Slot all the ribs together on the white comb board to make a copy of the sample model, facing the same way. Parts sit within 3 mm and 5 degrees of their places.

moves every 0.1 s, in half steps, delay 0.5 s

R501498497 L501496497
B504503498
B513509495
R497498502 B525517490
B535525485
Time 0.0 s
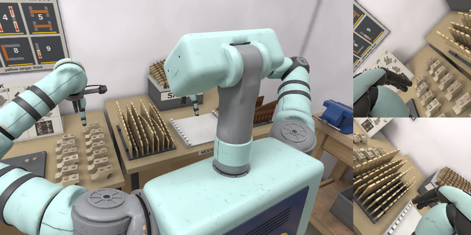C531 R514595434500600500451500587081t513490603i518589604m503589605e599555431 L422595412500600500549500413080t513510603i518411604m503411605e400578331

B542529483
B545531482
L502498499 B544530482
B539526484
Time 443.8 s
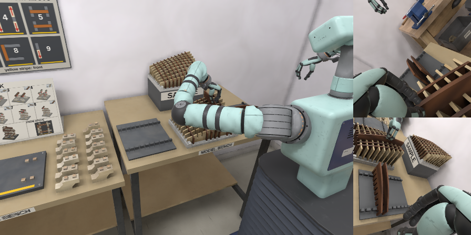C531 R664594523500600500410500544013t513526605i518552606m503552606e747574483 L552624507507600503408508461002t513469604i517455605m503454605e509600430

L500504496
hold
L499498498
hold
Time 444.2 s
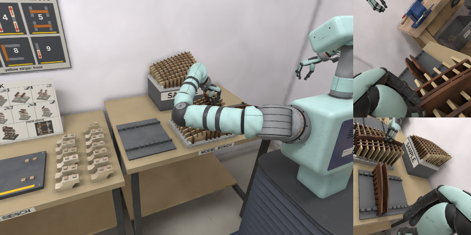C531 R664594523500600500410500544013t513526605i518552606m503552606e747574484 L552626507507600504408508461002t513469604i517455605m503454605e509601430

hold
Lt500496499i500503499m500501500
Lt500499500i500500501m500501500
L501496497t500501500i500499500m500499500
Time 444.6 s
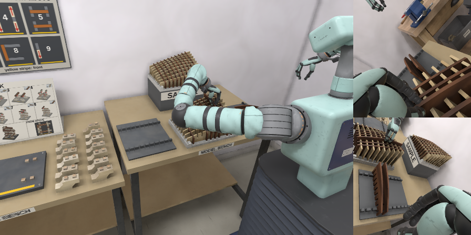C531 R664594523500600500410500544013t513526605i518552606m503552606e747574483 L552628507507600504408508461002t513469604i518454605m503454605e509602429

Lt500502500i500499500m500498500
Lt500502499i500498499m500497499
Lt500503500i500497500m500497500
Lt500502500i500496500m500496500
hold
Li500498500
hold
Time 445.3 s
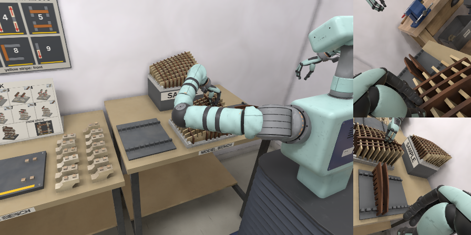C531 R664594523500600500410500544013t513526605i518552606m503552606e747574484 L552628507507600504408508461005t513471605i518453606m503452605e509602429

L499496498
L499494498
L501494497
L501494497
hold
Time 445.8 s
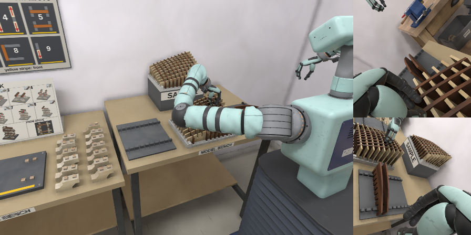C531 R664594523500600500410500544013t513526605i518552606m503552606e747574484 L552628507507600504408508461011t513473604i518449605m503448605e509601429

hold
hold
L498490497
L501482497
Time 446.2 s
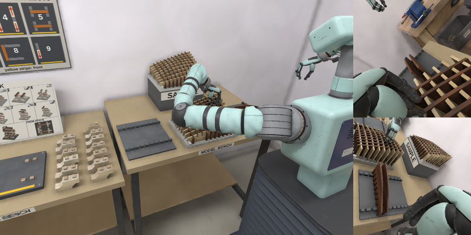C531 R664594523500600500410500544013t513526605i518552606m503552606e747574484 L552627507507600504408508461011t513473604i518449605m503448605e509601429

L504474500501496502500
L508470502501492502500
L515474503500488500500
L522482506499482498500
L526492508500478500500
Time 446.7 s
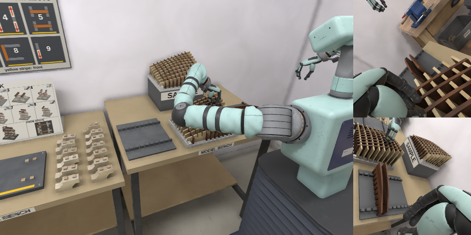C531 R664594523500600500410500544013t513526605i518552606m503552606e747574484 L552626507507600503408508461011t513473604i518449605m503448605e509601429

L531500510500474500500
L534506511500470500500
L536508511500466500500
L539506512499466498500
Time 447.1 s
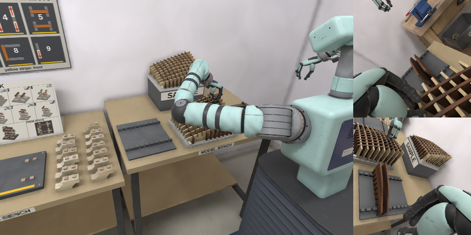C531 R664594523501600500410500544013t513526605i518552606m503552606e747574483 L554621507506600504410508456011t513473604i518449605m503448605e509598430

L540504514500466500500
L537506513500466500500
L537508513500468500500
L539506512500468500500
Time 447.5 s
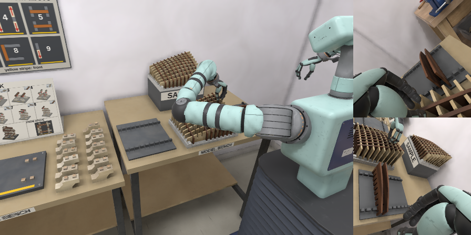C531 R664594523501600500410501544013t513526605i518552606m503552606e747574484 L560621510505600504421507439011t513473604i518449605m503448605e509597431

L541504511500466500500
L539504512500466500500
L539506512500466500500
L539506512500466500500
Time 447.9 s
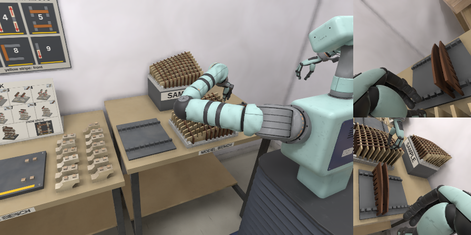C531 R664594523501600500410501544013t513526605i518552606m503552606e747574484 L569624514504600505440506420011t513473604i518449605m503448605e511596435

L539506512500466500500
L537506513500466500500
L537506513500466500500
L538506510502466499500
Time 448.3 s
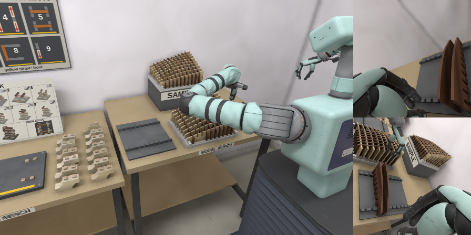C531 R664594523501600500410501544013t513526605i518552606m503552606e747574484 L577625517503600505462506408011t513473604i518449605m503448605e516595442

L538508510502466499500
L536508511500466500500
L536506511500468500500
L535506510500470500500
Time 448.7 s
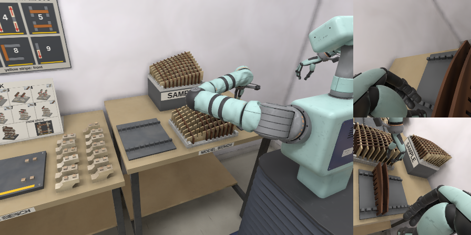C531 R664594523501600500410501544013t513526605i518552606m503552606e747574484 L586628521501600505487505401011t513473604i518449605m503448605e523594450

L530506508500472500500
L525504507500476500500
L522502506501480502500
L518502503501484502500
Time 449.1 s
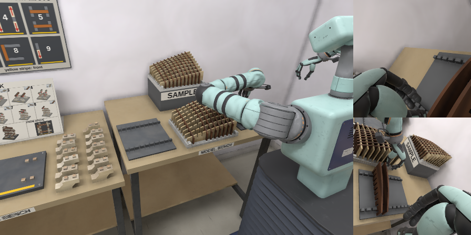C531 R664594523501600500410501544013t513526605i518552606m503552606e747574483 L595630524500600505514505401011t513473604i518449605m503448605e534593459

L513502502500488500500
L510500501500492500500
L507500500500494500500
hold
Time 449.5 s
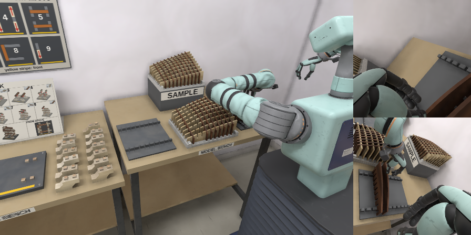C531 R664594523501600500410500544013t513526605i518552606m503552606e747574484 L602632527499600504535504406011t513473604i518449605m503448605e544591465

hold
hold
L498500497
L499504498
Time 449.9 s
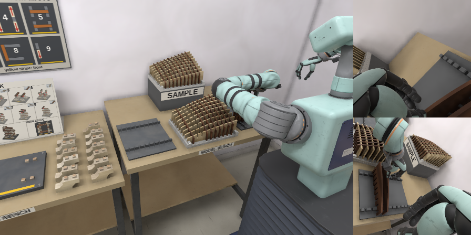C531 R664594523500600500410500544013t513526605i518552606m503552606e747574484 L605633528498600504544504410011t513473604i518449605m503448605e550590468

L499506498
L498508497
L498508497
L501508497502502499500
L501508497
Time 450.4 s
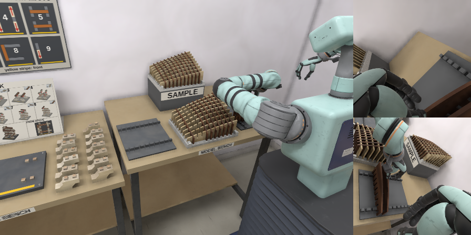C531 R664594523500600500410500544013t513526605i518552606m503552606e747574484 L605633528498600504545504411011t513473604i518449605m503448605e551590468

L498508497
L498508497
L499508498
L499506498
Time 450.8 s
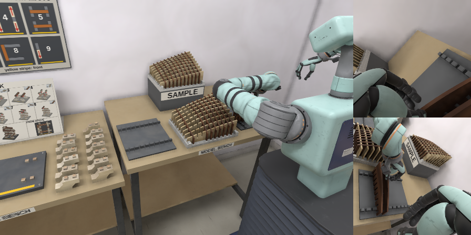C531 R664594523500600500410500544013t513526605i518552606m503552606e747574484 L605636528498600504545504411011t513473604i518449605m503448605e551592468

hold
hold
hold
Lt500495500i500505500m501505500
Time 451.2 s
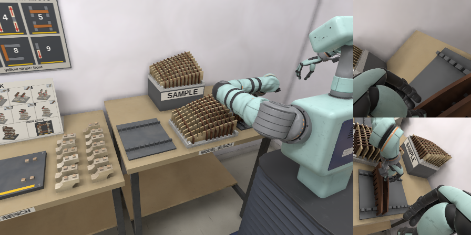C531 R664594523500600500410500544013t513526605i518552606m503552606e747574484 L605638528499600504544505410011t513473604i518449605m503448605e551593468

hold
Lt500495500i500506500m500505500
Lt500495500i500506500m500505500
Lt500498499i500502499m500501499
Lt501494498i499504498m500502499
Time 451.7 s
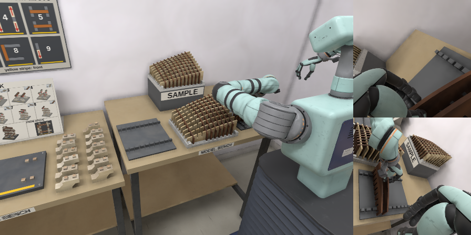C531 R664594523500600500410500544013t513526605i518552606m503552606e747574484 L605640528499600504544505410011t513473604i518449605m503448605e551594468

Lt501489496i499506497m500502498
Lt501489496
Lt501489496i500507497m500504498
hold
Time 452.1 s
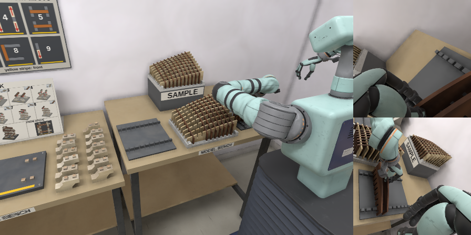C531 R664594523500600500410500544013t513526605i518552606m503552606e747574484 L605639528499600504544505410003t513469605i518454606m503453606e551594468

hold
Lt501490497
hold
hold
